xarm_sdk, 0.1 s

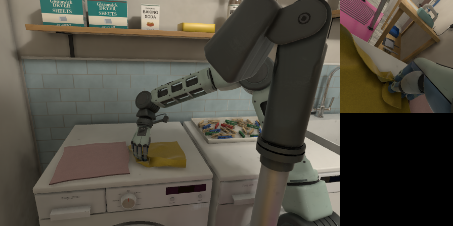R 626 352 875, 2 -1 -100, -94 34 -2, 0, tips 15 38 105, 18 46 106, 3 42 107, -11 40 103, -23 40 92. Camera -96 398 1294, 93 -18 -31, -18 -98 3
arm.set_servo_cartesian([626.4, 352.5, 875.0, -178.9, -0.2, -109.9])
arm.set_gripper_position(0)
arm.move_thumb(14.8, 38.4, 105.0)
arm.move_index(18.0, 45.7, 106.5)
arm.move_middle(2.8, 41.6, 107.2)
arm.move_ring(-10.6, 39.6, 103.0)
arm.move_little(-22.8, 40.1, 92.0)

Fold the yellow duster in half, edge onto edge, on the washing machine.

arm.set_servo_cartesian([626.5, 353.3, 872.2, -178.2, -0.1, -110.0])
arm.move_thumb(21.4, 83.7, 71.2)
arm.move_index(14.9, 15.7, 89.8)
arm.move_middle(5.2, 25.0, 96.8)
arm.move_ring(-10.7, 38.5, 101.7)
arm.move_little(-23.2, 40.4, 92.0)
